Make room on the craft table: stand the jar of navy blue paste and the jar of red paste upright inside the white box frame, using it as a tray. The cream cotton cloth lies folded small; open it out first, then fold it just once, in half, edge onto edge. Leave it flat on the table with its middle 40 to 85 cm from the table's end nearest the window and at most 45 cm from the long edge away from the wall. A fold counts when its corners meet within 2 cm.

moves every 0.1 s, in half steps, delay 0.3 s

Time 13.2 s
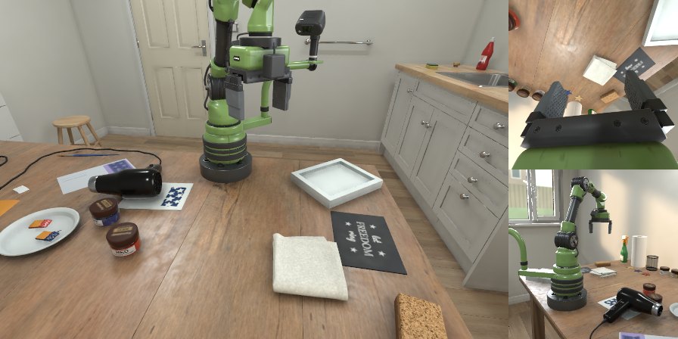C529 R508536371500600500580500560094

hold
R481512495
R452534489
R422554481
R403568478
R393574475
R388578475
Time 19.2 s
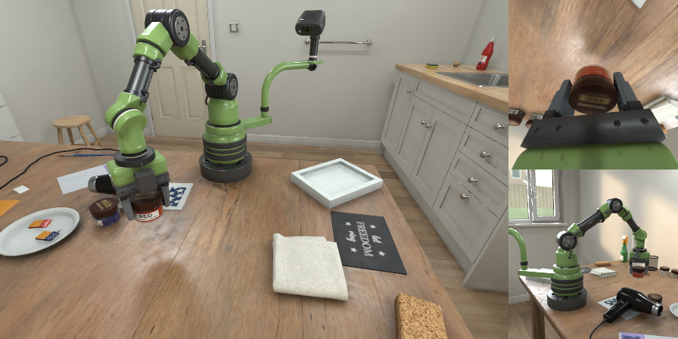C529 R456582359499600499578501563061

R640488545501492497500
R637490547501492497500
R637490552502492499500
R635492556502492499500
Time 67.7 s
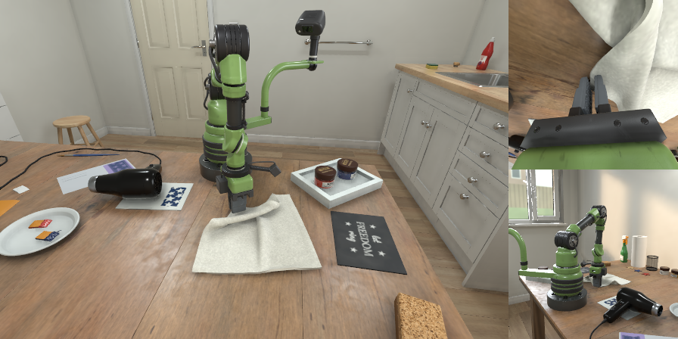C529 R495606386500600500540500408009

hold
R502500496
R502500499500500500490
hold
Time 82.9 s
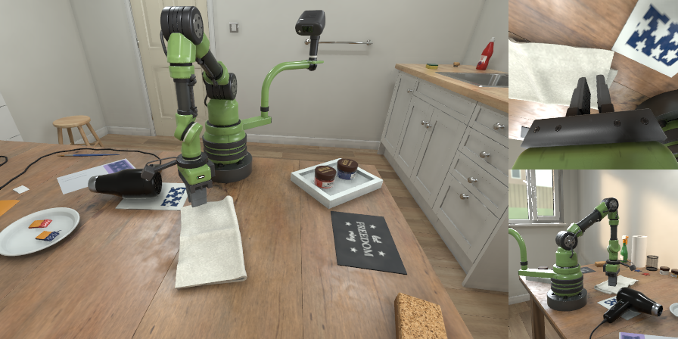C529 R469594383500600500450500587006

R480424438502554499500
R487452459500536500500
R492476479
R498492492
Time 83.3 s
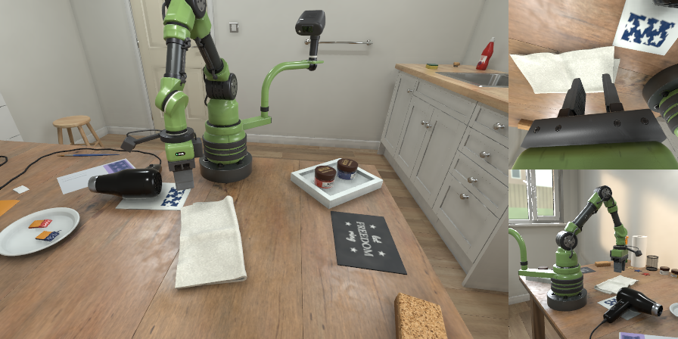C529 R464576374500600500477500597030

hold
hold
hold
R515524517500496500505
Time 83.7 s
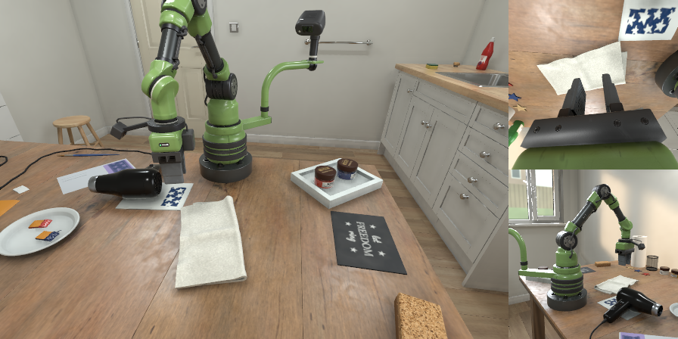C529 R463572370500600500489500599030

R529550538500494500504
R546576559502490499500
R556590572500488500500
R561596576500486500500
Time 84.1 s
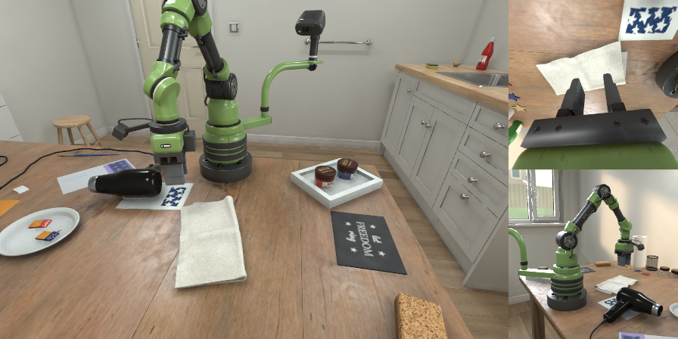C529 R465575372500600500487500599034

R557598573500486500500
R543590554500490500506
R524578532500494500500
R511560515500498500496
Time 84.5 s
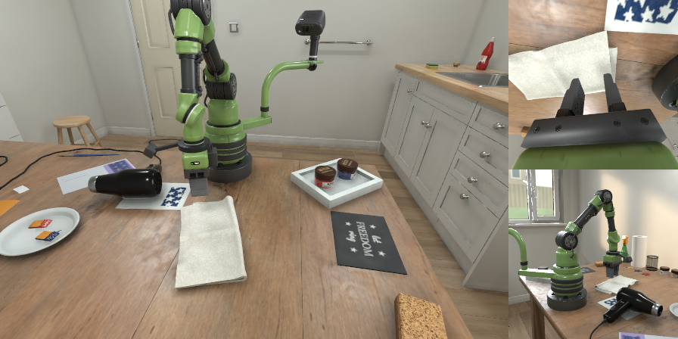C529 R475591385500600500479500598034

R505544504500498500488
R502526496
R501512490500500500491
R502504487
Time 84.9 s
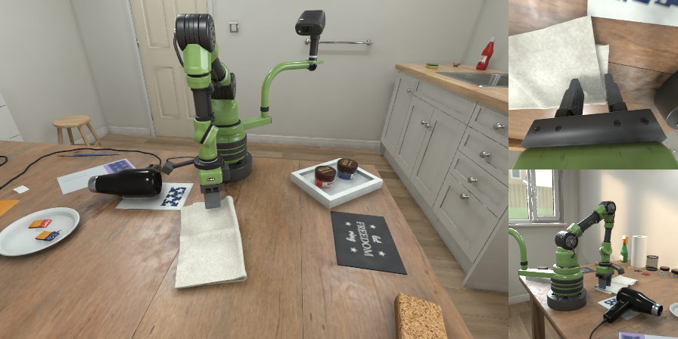C529 R478603389500600500477500597028

R502500487500500500490
R502498487
R502498487500500500495
R504498486500500500495
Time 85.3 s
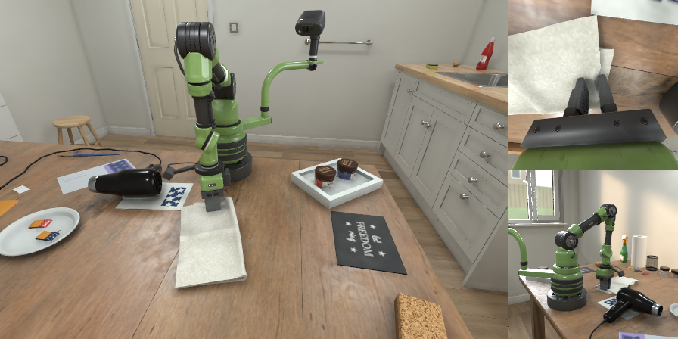C529 R478605387500600500477500597010

R505500488
R502500492
hold
hold
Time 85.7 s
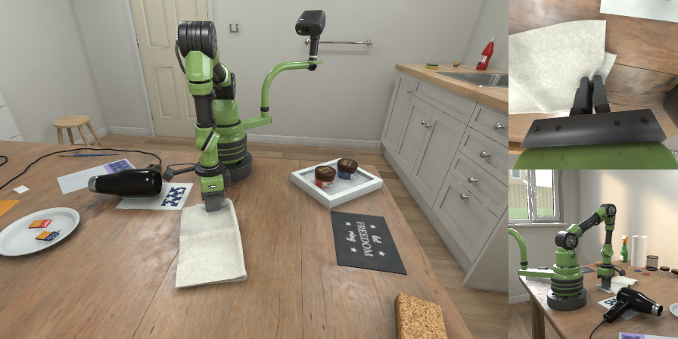C529 R479604385500600500477500597007

R503494505499502498500
R506488510500504500500
R507484517500504500500
R508484518500506500500
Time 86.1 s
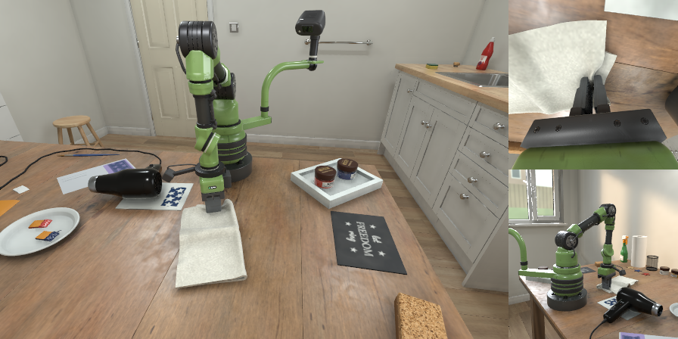C529 R479604385500600500477500597007

R505488513
R504494507
hold
hold
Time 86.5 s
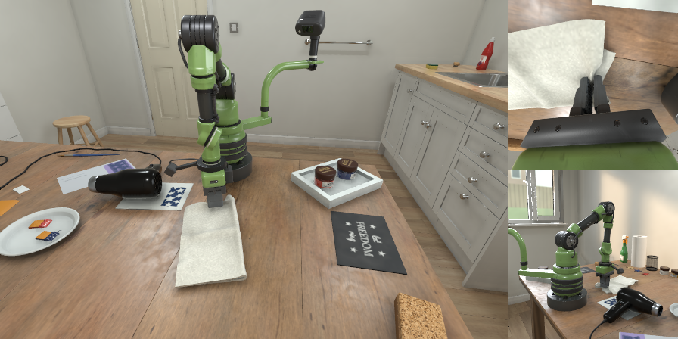C529 R480601388500600500480500598007

hold
R499510503
R500518507500500500515
R497516515
R497502523500500500517
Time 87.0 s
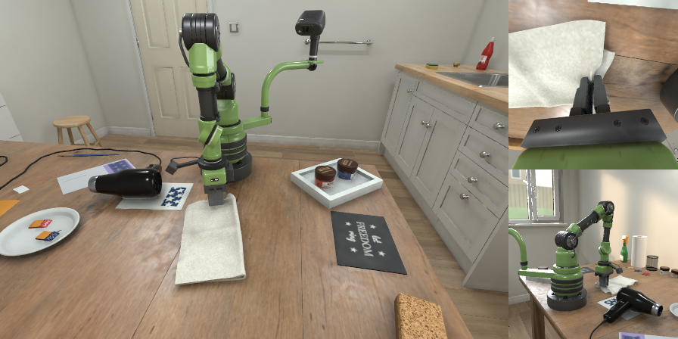C529 R481601388500600500480500598007

R497476518
R496452509500504500503
R494442494500516500500
R488444484500534500500
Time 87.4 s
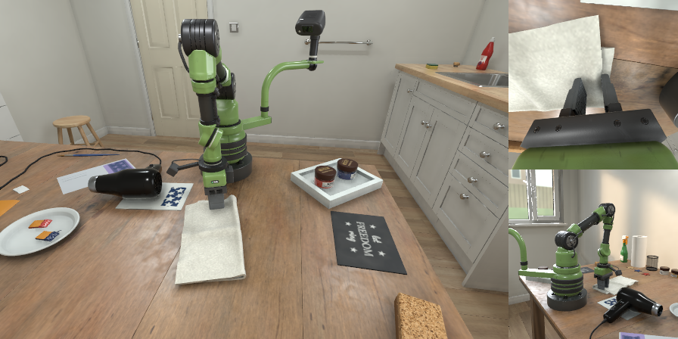C529 R480603391500600500480500598027

R483452471500558500500
R476458459500578500500
R471466450500594500500
R467474443500604500503
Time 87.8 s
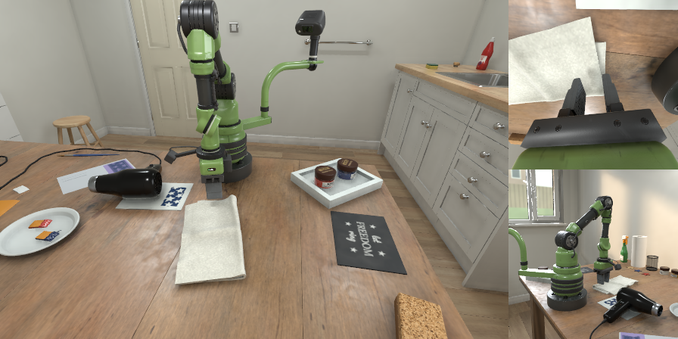C529 R479594390500600500492500600030

R466486441500608500500
R466496441500610500500
R464506442500608500500
R467512443500604500500
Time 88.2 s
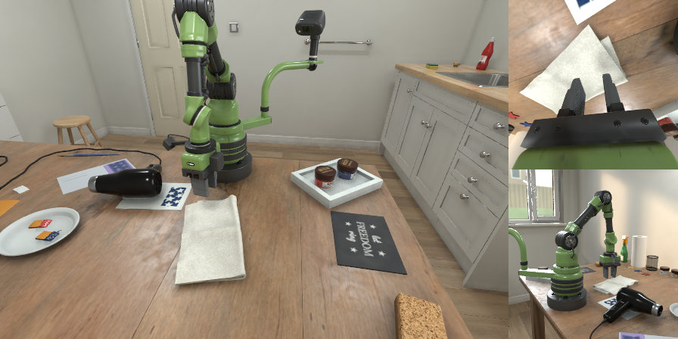C529 R474588381500600500547500588033

R472516452500588500500
R479514464500570500500
R488508479498542501500
R494504490498520501500
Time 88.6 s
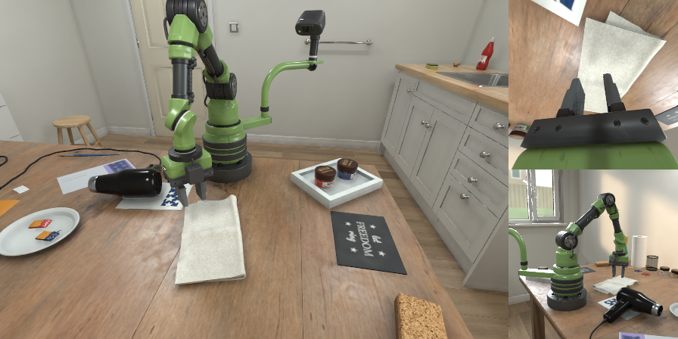C529 R468589371500600500590499543033

hold
hold
hold
R499516494501502497500
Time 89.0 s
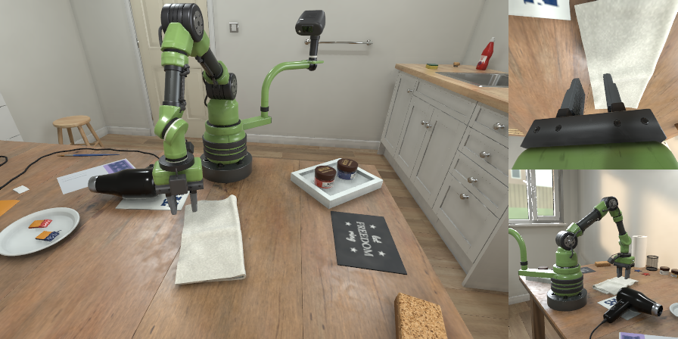C529 R466590367500600500598500520033

R499532487502504492500
R500548479503508489500
R499554475502510487500
R499552478501508490500
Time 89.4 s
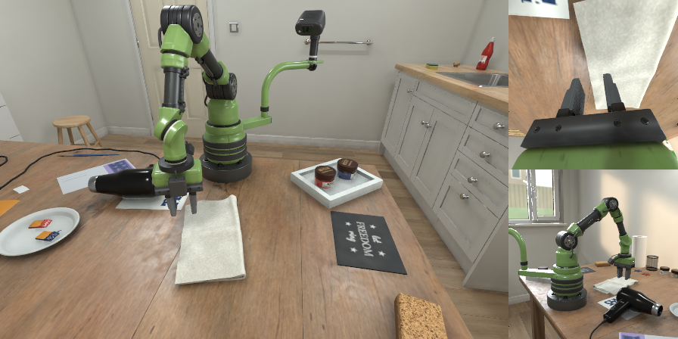C529 R466593366502600500598498519033

R498544485500506493500
R499536491
R500528496499502498492
R503518498
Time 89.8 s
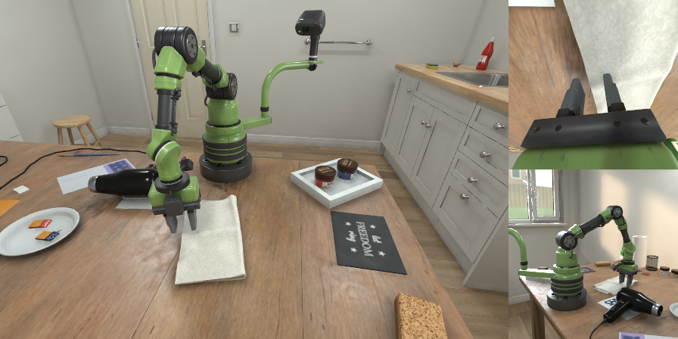C529 R466602363508600502599492514033

R507508500500500500491
R510502501
R511500503500500500493
R513500502
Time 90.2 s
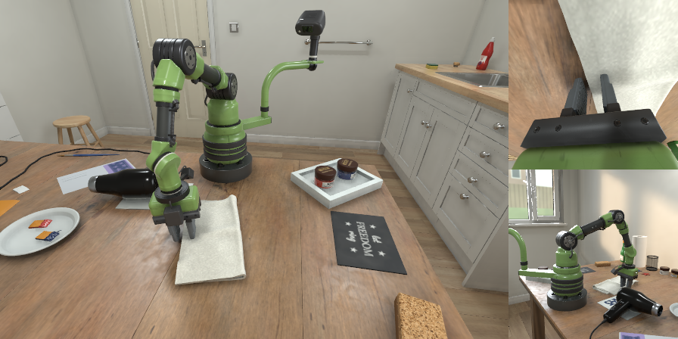C529 R466605362509600501599491513016

R512500500500500500495
R512500500500500500495
R510500501
R508502502
